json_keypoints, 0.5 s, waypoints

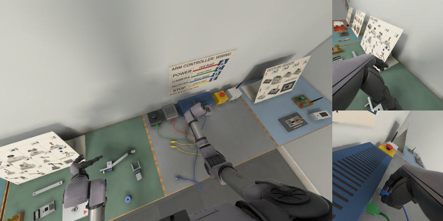R 467 -411 850, 7 -4 -100, 4 -100 4, 11, tips 15 32 124, 21 59 125, 5 59 125, -12 43 56, -28 40 51. L 367 370 993, 54 -29 -79, -28 -95 15, 96, tips 15 12 123, 26 -105 124, 5 -106 125, -16 -106 122, -40 -102 103. Base. Head -18 65. Camera 218 -19 1656, 40 -13 -91, -31 -95 0
{"right": {"points": [458.6, -405.6, 969.9, 466.5, -394.9, 849.6, 467.8, -426.3, 851.0], "thumb": [14.8, 32.2, 124.5], "index": [21.4, 58.5, 125.4], "middle": [5.0, 58.8, 125.3], "ring": [-11.8, 43.0, 56.1], "little": [-27.8, 40.2, 50.9]}, "left": {"points": [302.4, 404.1, 1088.1, 350.5, 314.9, 1001.5, 383.5, 424.8, 984.4], "thumb": [15.0, 12.0, 123.1], "index": [25.9, -105.4, 124.4], "middle": [5.0, -106.2, 125.3], "ring": [-16.1, -106.3, 121.7], "little": [-39.7, -102.0, 103.2]}, "base": [0.0, 0.0, 0.000], "head": [-0.314, 1.135]}

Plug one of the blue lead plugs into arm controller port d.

{"right": {"points": [472.3, -406.3, 969.5, 480.6, -401.0, 849.5, 481.4, -421.5, 850.4], "thumb": [17.4, 55.2, 115.7], "index": [20.4, 46.2, 120.4], "middle": [5.0, 49.2, 120.3], "ring": [-11.6, 42.6, 56.1], "little": [-27.6, 40.3, 50.9]}, "left": {"points": [302.7, 404.0, 1088.2, 350.9, 314.8, 1001.7, 383.9, 424.7, 984.6], "thumb": [15.0, 11.9, 123.1]}, "base": [0.0, -0.1, 0.000]}
